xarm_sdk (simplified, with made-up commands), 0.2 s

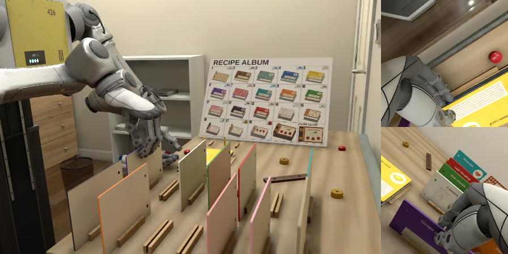R 531 -159 953, 0 0 -100, 100 8 0, 0, tips 17 42 134, 25 57 135, 6 56 135, -11 54 132. L 534 -2 895, 92 3 -39, 39 7 92, 13, tips 16 -36 134, 25 -65 135, 7 -65 135, -12 -66 131. Base. Camera 912 -821 1198, -36 90 -25, 93 36 -4
right.set_servo_cartesian([531.4, -159.1, 953.4, 179.8, 0.2, 94.9])
right.set_gripper_position(0)
right.move_thumb(17.1, 42.1, 134.1)
right.move_index(24.6, 56.9, 135.5)
right.move_middle(6.1, 56.1, 134.6)
right.move_ring(-11.3, 54.1, 131.7)
left.set_servo_cartesian([533.7, -1.7, 894.7, 113.0, 2.8, 93.1])
left.set_gripper_position(108)
left.move_thumb(16.1, -35.6, 134.2)
left.move_index(24.8, -64.9, 135.4)
left.move_middle(6.8, -65.1, 134.9)
left.move_ring(-11.8, -65.9, 131.0)
base.move(0.0, 0.0, 0.0)

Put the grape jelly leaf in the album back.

right.set_servo_cartesian([531.4, -158.7, 966.9, 179.8, 0.2, 94.8])
right.move_thumb(18.1, 59.1, 128.1)
right.move_index(23.1, 46.4, 131.3)
right.move_middle(6.6, 53.1, 132.9)
right.move_ring(-11.1, 51.1, 130.4)
left.set_servo_cartesian([528.1, -2.2, 921.5, 104.7, 1.8, 92.8])
left.set_gripper_position(216)
left.move_thumb(15.2, -29.2, 134.3)
left.move_index(25.1, -72.2, 135.4)
left.move_middle(6.8, -72.4, 134.9)
left.move_ring(-11.8, -72.9, 131.0)
base.move(0.0, 0.1, 0.0)
